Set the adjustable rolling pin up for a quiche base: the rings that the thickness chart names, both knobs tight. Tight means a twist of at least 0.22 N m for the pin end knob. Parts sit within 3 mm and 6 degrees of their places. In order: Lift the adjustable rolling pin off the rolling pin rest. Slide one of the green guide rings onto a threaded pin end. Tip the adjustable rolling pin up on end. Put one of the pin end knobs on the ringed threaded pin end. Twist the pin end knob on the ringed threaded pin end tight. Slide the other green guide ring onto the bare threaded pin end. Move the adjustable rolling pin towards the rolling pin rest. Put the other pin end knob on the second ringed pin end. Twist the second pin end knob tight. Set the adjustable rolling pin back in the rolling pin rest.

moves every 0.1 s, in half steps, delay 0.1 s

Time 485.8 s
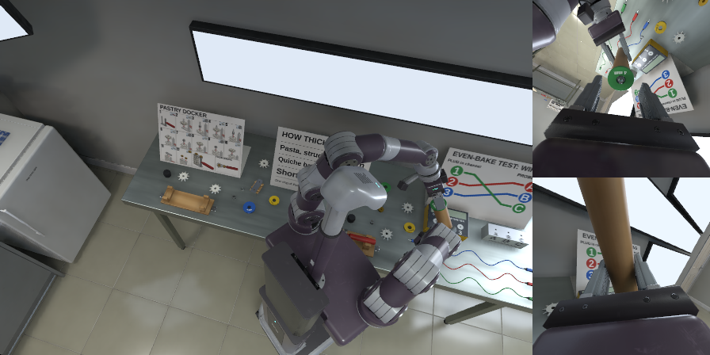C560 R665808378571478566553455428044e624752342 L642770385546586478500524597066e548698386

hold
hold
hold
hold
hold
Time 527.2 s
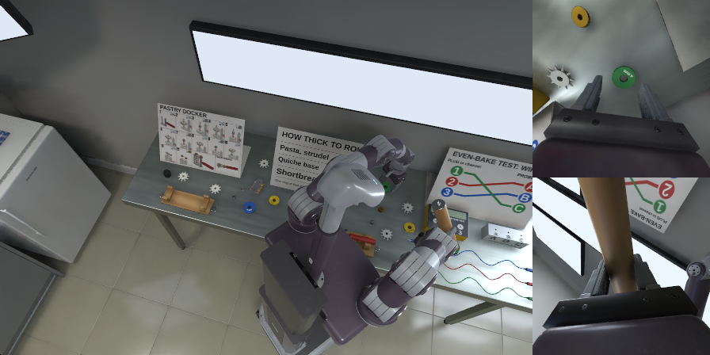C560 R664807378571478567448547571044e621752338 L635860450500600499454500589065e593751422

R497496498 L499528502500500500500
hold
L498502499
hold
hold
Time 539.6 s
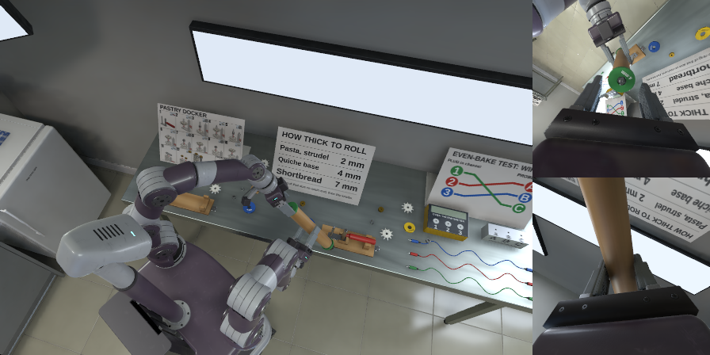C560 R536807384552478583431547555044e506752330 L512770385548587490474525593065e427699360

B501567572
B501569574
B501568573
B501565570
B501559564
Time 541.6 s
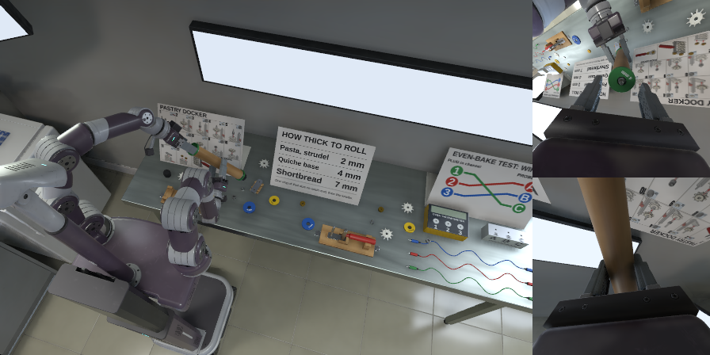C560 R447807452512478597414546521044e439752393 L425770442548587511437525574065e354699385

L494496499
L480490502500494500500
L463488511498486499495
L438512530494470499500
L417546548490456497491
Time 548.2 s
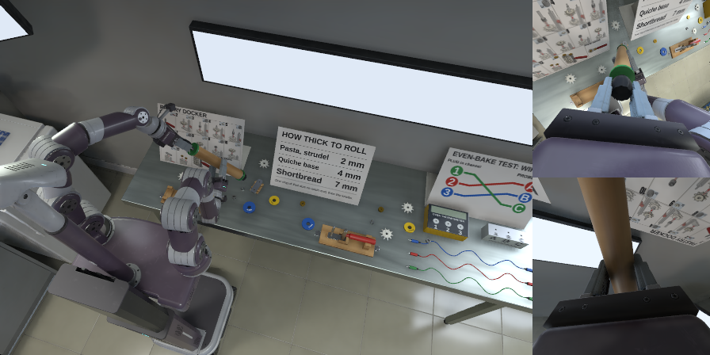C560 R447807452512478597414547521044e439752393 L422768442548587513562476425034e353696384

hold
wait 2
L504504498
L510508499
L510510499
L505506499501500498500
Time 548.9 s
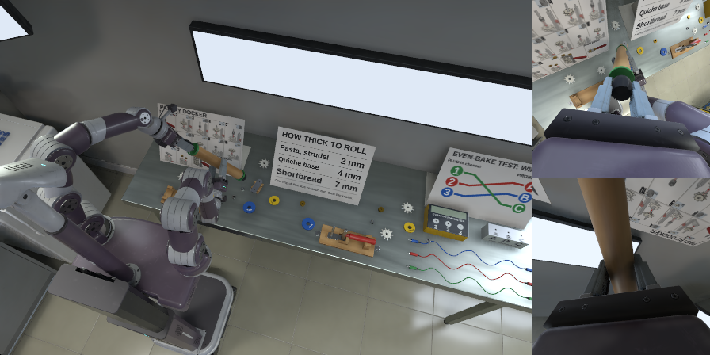C560 R447807452512478597414547521044e439752393 L424769442548587513562476425034e354697384

L502504497
L500502496
L500502496
L500502496
L501504498
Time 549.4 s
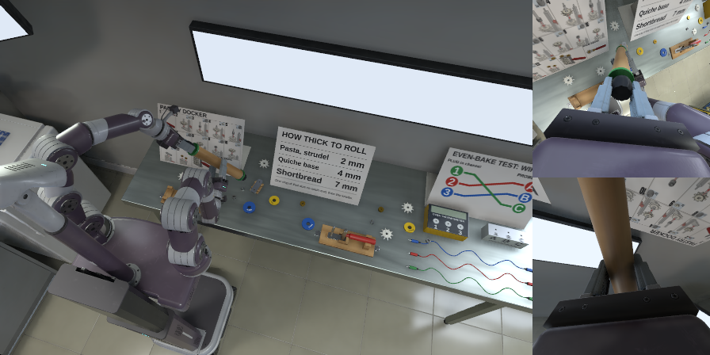C560 R447807452512478597414546521044e439752393 L425771442549586513562476425034e354697385

L503504499
hold
hold
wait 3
L496496495
L494490494
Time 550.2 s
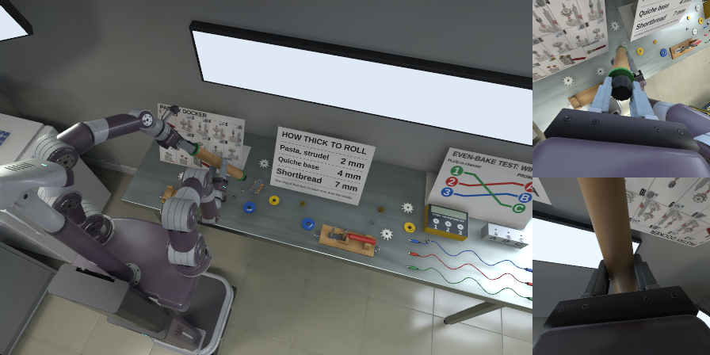C560 R447808452512478597414546521044e440752393 L425771442549586513562476425034e354697385

hold
L495494497
hold
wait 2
L499498497
hold
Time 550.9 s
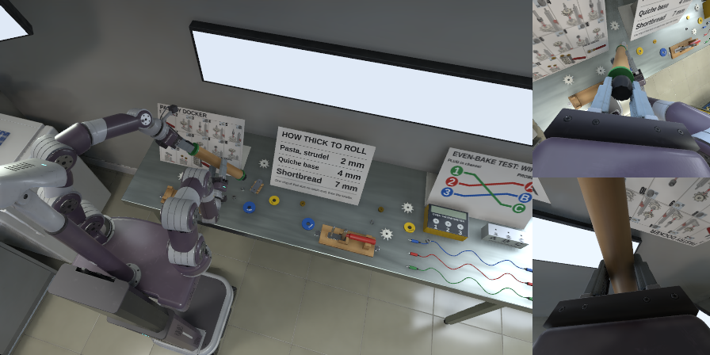C560 R447807452512478597414547521044e439752393 L424770442549586513562476425034e354697384

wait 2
L498498499
L499500502
L500502500
L499502497
L500502496
L499502497
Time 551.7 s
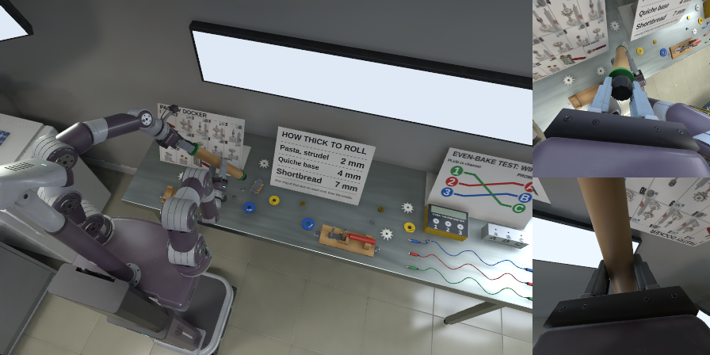C560 R447807452512478597414547521044e439752393 L425770442549586513562476425034e354697385

L501504498
hold
L501500498
hold
hold
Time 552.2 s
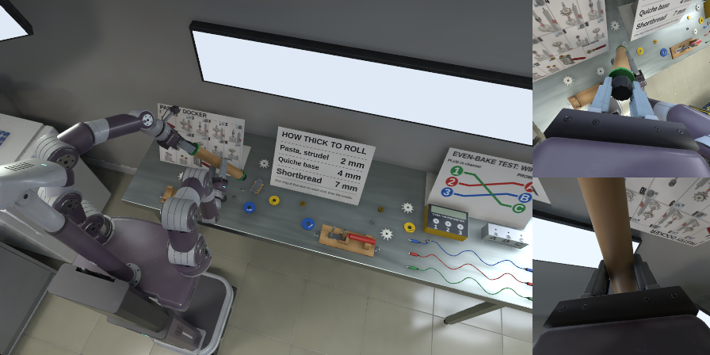C560 R447807452512478597414546521044e439752393 L425772442549586513562476425034e355697385

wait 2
L498500499525542505500
L500500500547584512500
L500500500557602513500
L501502498557604513500
L499500497557604513500
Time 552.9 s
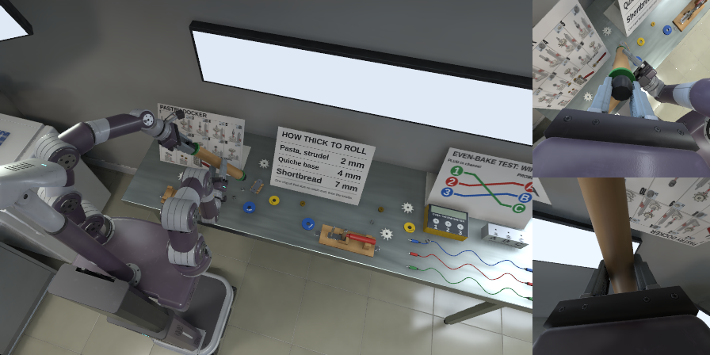C560 R447807452512478597414546521044e439752393 L425772443549586513530497405034e355698386

L499500497557604513500
L499500497557606513500
L502500497557606513500
L502500497557606513500
L502500497557606513500
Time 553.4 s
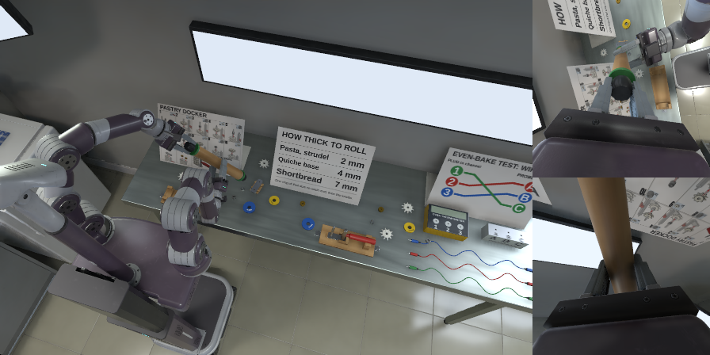C560 R447808452512479597414546521044e439752393 L425772443549586512442543431034e355698386

L500500496557606513500
L500500496557604513500
L500500496556604515500
L500500496556604515500
L500500496557606513500
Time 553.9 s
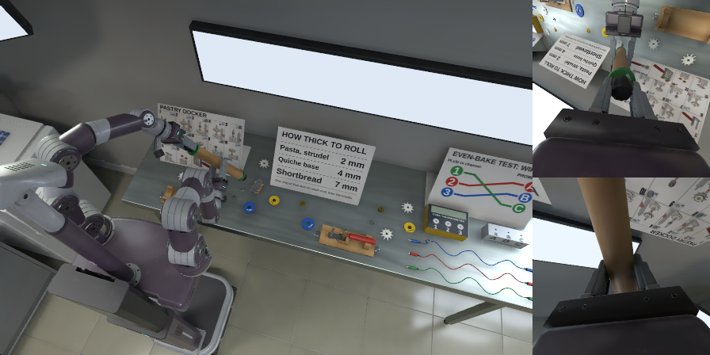C560 R447808452512478597414546521044e439752393 L426772443548587512418540541034e355699386

L500502496559606514500
L501502494557606513500
L500502493556606515500
L499500495556604515500
L499502495556604515500
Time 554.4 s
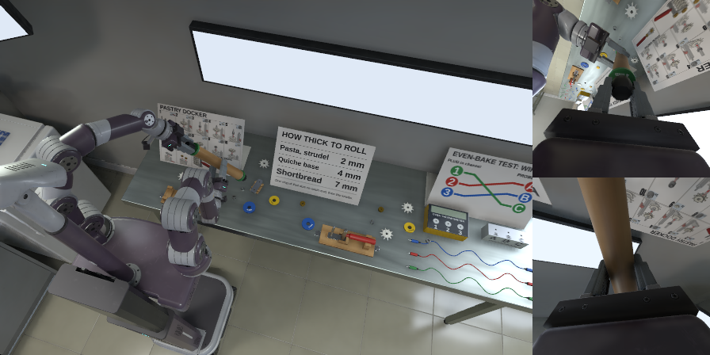C560 R447808452512479597414546521044e439752393 L426772443548587512480497598034e355700386

L499502495556606515500
L498502496556606515500e502498504
L498500496556606515500e502496504
L498502496556606515500
L498502496558606516500
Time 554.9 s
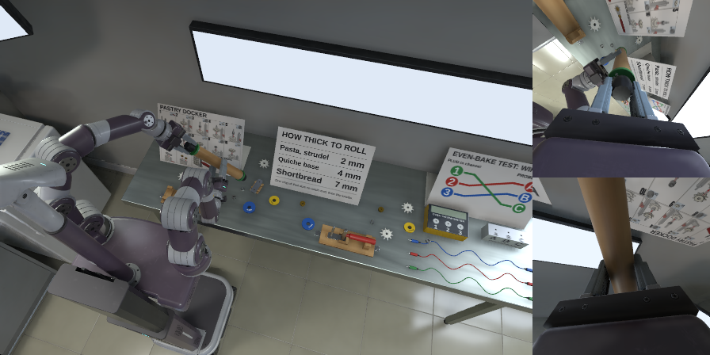C560 R447807452512479597414546521044e439752394 L426772442548587513572452551034e355700385

L498502496550590514514
L498502496510520503511
L499502497466442494500
L498496499444400488500
L498496499441392486500
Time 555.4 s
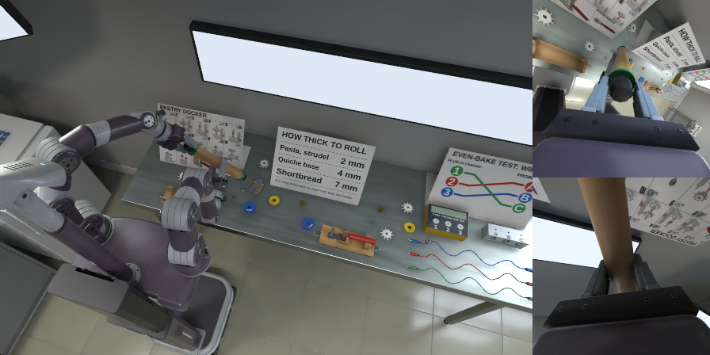C560 R447807452512478597414547521044e439752394 L426772442548587513586451512045e355700385

L497494498439392485500
L497494498439392485500
L497496498439392485500
L498496499441392486500
L499496497438394486500
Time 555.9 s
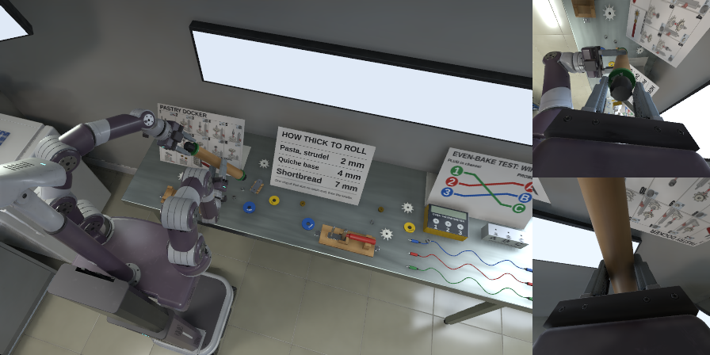C560 R447807452512478597414547521044e439752394 L425772442548587512532470590045e355699386

L499498497438394486500
L499500497439392485500
L499498497441392486500
L498498496441392486500
L498498496439392485500
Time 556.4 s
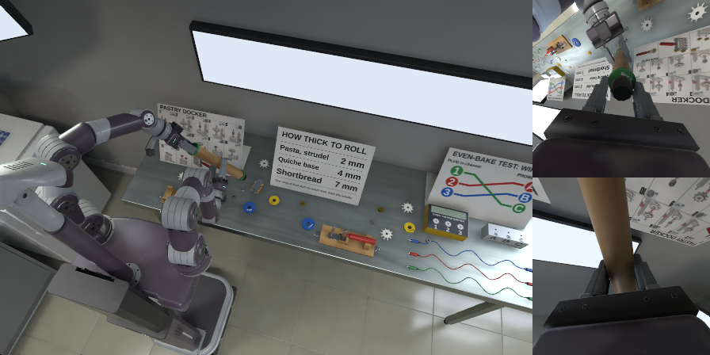C560 R447807452512478597414547521044e439752394 L426772443548587512434527570045e355698386

L498498496439392485500
L499498497439394485500
L498498499439394485500
L497498498439392485500
L498496496441392486500
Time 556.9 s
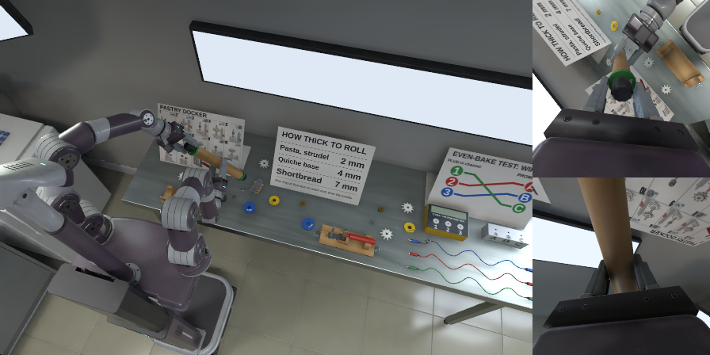C560 R447807452512478597414547521044e439752394 L426772442549586511417550477045e355698386

L499498497440392487500
L499500497439392485500
L499498497439392485500
L499498497441392486500
L498498496441392486500
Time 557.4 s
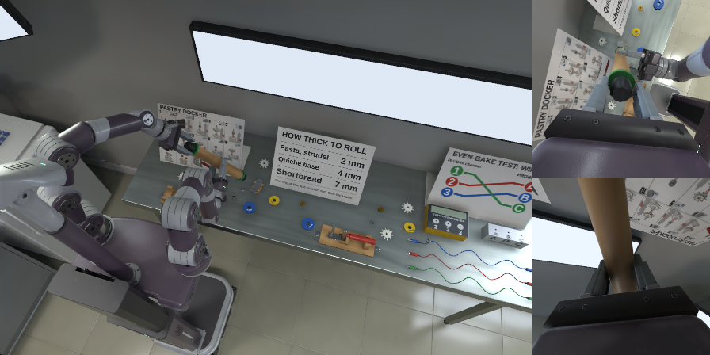C560 R447807452512478597414547521044e439752394 L425772442549586512487521403045e355697386

L497498498441392486500
L497496498443400487500
L498498496463436492500
hold
L499498497498496499500
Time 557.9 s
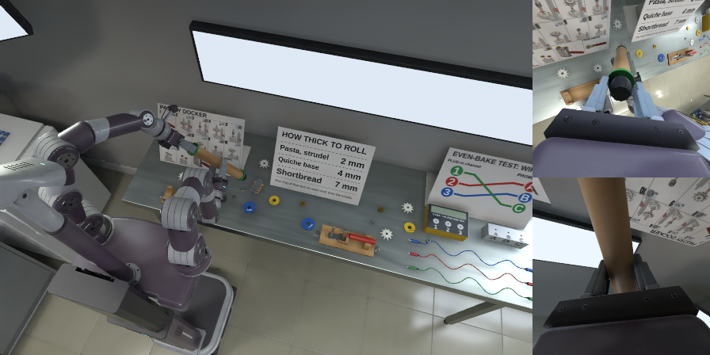C560 R447807452512478597414547521044e439752394 L425771442549587512571469437045e355696386

hold
L498498499504508500460
L498498499525544505460
L499498497548582510466
L499498495560604513500
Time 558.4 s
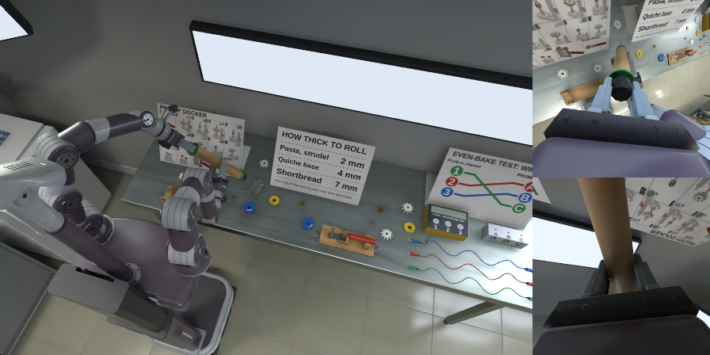C560 R447807452512478597414547521044e439752394 L425772443549586512565474429034e355696386

L500498496562608514500
L499498497559608514500
L499498497559608514500
L499498497559608514500
L499498497559610514500
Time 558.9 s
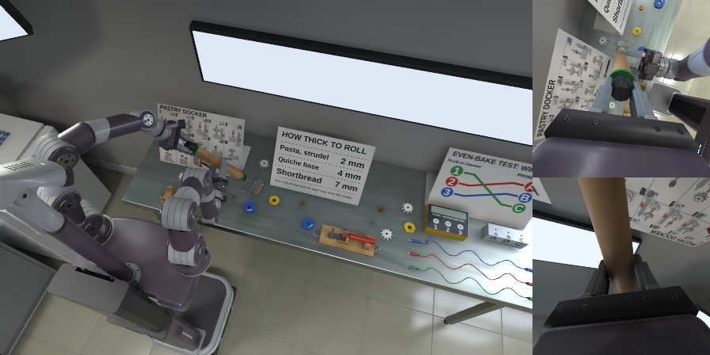C560 R447807452512478597414547521044e439752394 L425772443549586513478527406034e355697386

L499498497559610514500
L499498497559608514500
L499500497559608514500
L499500497559608514500
L498500496559608514500
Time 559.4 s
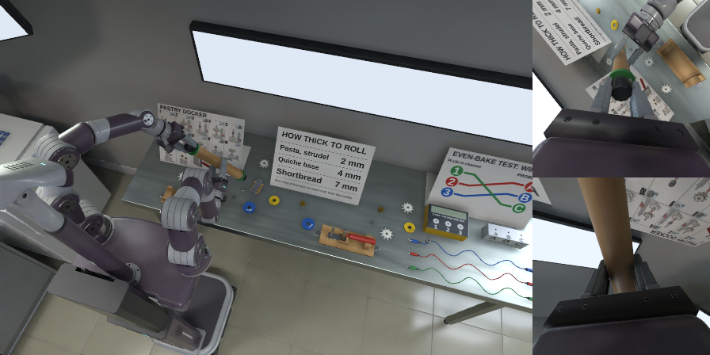C560 R447807452512479597414546521044e439752394 L426772443549587512414550489034e355698386

L498498496559610514500
L498498496559610514500
L499498497559608514500
L499498497559608514500
L500498496559610514500
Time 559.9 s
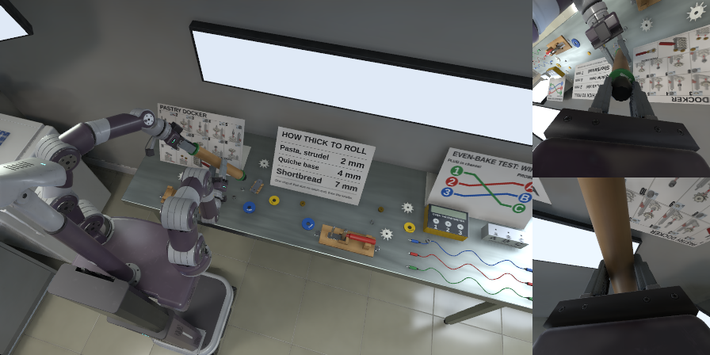C560 R447807452512479597414547521044e439752394 L425772443548587512441522577034e355699386

L500498496559610514500
L498500496559608514500
L498500496557608513500
L498500496559610514500
L499498497558610516500
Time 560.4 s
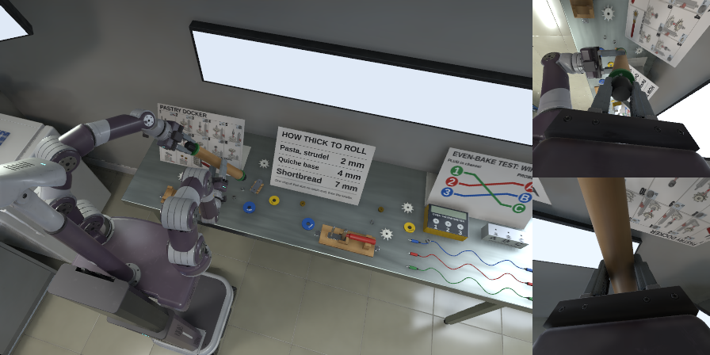C560 R447808452512479597414546521044e439752394 L425772443548587513541465584034e355699385

L499498497558608516500
L499498497561608515500
L498500496553594513514
L498500496511522504512
L499498497467442492500
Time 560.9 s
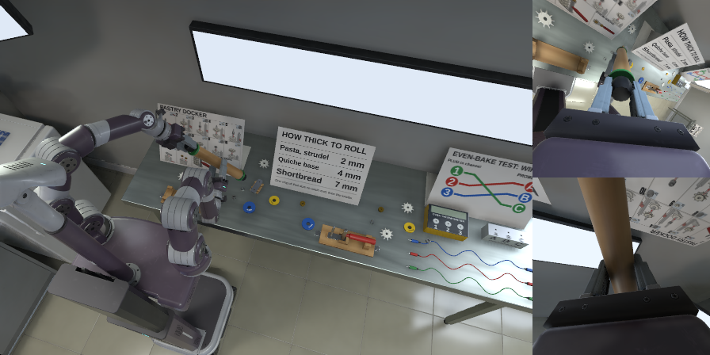C560 R447807452512478597414546521044e439752394 L426772443548587513588452493045e354701385

L499498497445400486500
L498498496439392485500
L498498496439392485500
L497498498438392486500
L498498499438394486500
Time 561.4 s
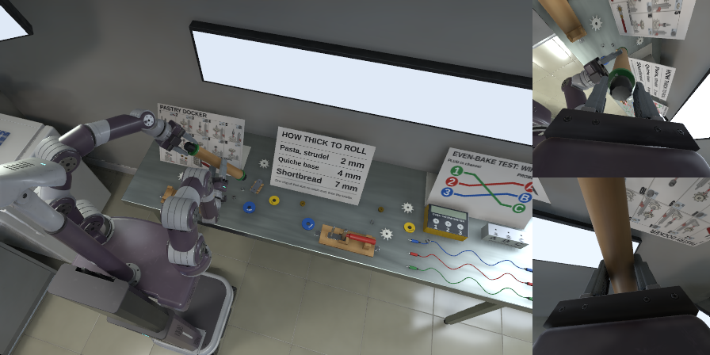C560 R447807452512478597414547521044e439752394 L425772442548587513557458571046e355700385

L499500497439394485500
L499498497441392486500
L499496497440392487500
L499496497439392485500
L498500496439392485500
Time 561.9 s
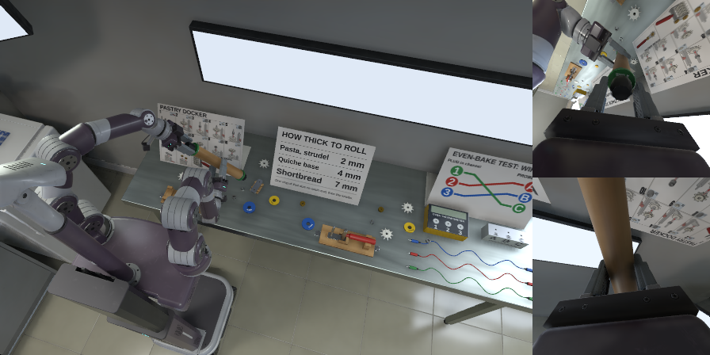C560 R447807452512478597414547521044e439752394 L426772443548587512465507593046e355699386

L499498497439392485500
L499498497439394485500
L499498497441392486500
L497498498440392487500
L498498496439394485500
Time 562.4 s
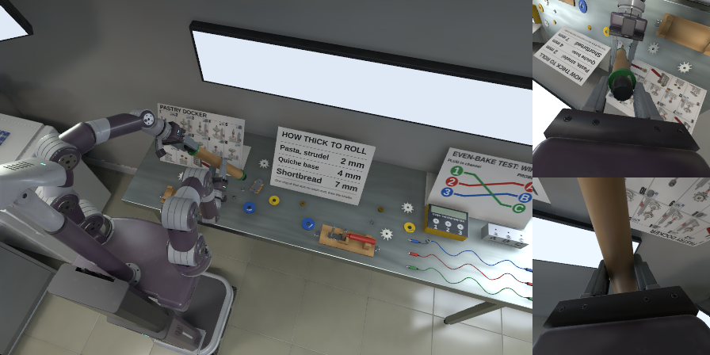C560 R447807452512478597414547521044e439752394 L426772443549587512413548510046e355698386

L499498497439392485500
L499498497439392485500
L498498499441392486500
L497500498441392486500
L499498497441392486500
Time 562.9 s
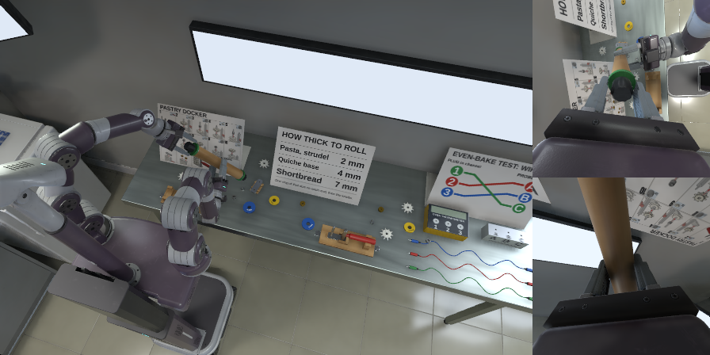C560 R447807452512478597414547521044e439752394 L426772443549586512460534415046e355697386

L499496497439392485500
L498498496439394485500
L498498496441392486500
L499498497444400488500
L499498497464436490500
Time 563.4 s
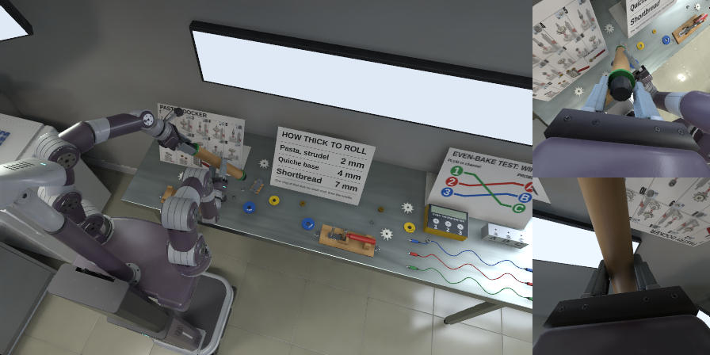C560 R447807452512478597414547521044e439752394 L425772443549586513552482417046e355697386

L497498498486474496500
L497498498
hold
L499498497504508500460
L499498497525544505460
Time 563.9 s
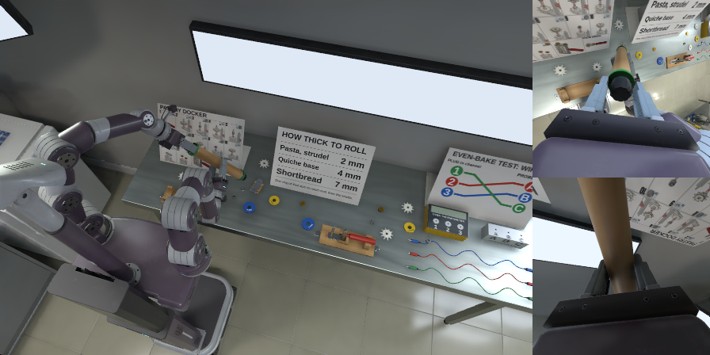C560 R447807452512478597414547521044e439752394 L425772443549586513573468439046e355696386

L499498497547584512466
L499498497559604514500
L499498497560608513500
L499498497560608513500
L498498496559608514500
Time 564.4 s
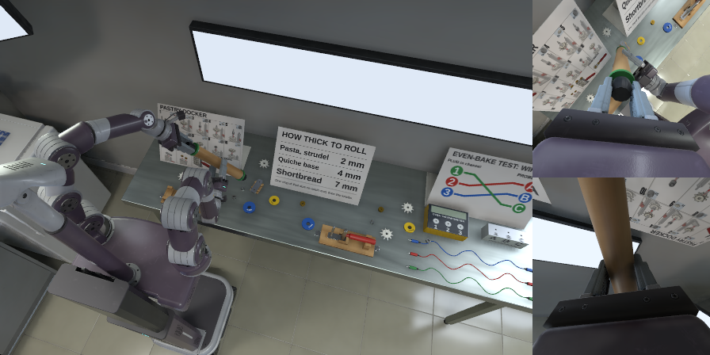C560 R447807452512478597414547521044e439752394 L426772443548586513526500403034e355697386

L498498496559608514500
L499500497559610514500
R498496499503498499500 L499498497559610514500
L499498497559610514500
L499498497559608514500
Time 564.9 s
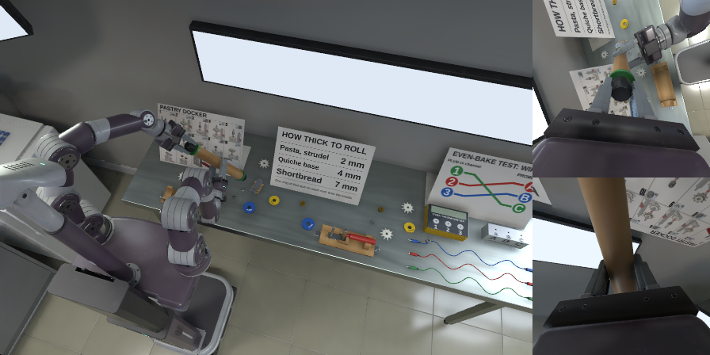C560 R447808452512479597414546521044e439752394 L426772443549586512430547447034e355698386

L498498496561608515500
L498498496561608515500
L499498497559608514500
L499498497559608514500
L499498497559610514500
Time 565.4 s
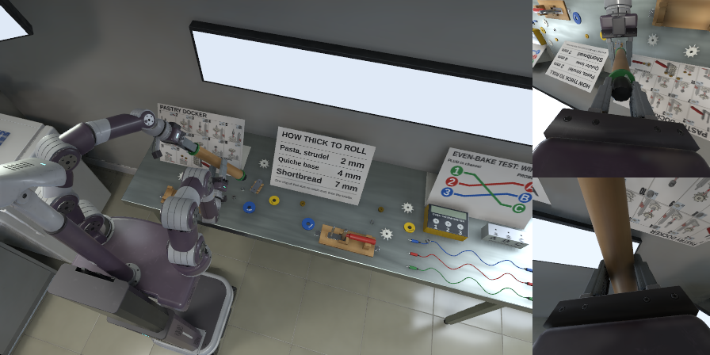C560 R447807452512479597414546521044e440752394 L426772443548587512423536552034e355698386

L499498495559608514500
L499498495559608514500
L499498495559610514500
L499498497557610513500
L499498497556610515500
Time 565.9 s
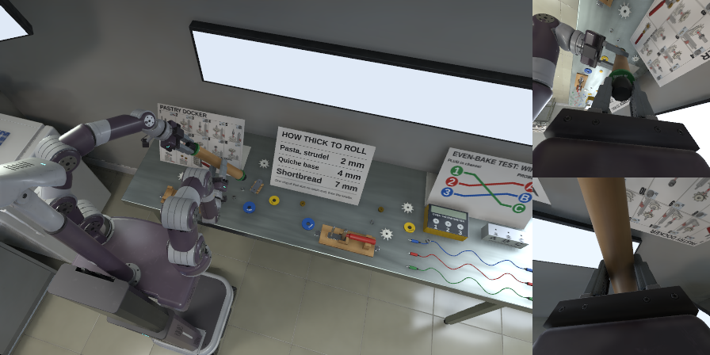C560 R447807452512478597414546521044e440752394 L426772443547587514503483598034e355699385

L499500497558608516500
L499500495559608514500
L499498495559608514500
L498498496560610517500
L499498497552596515514
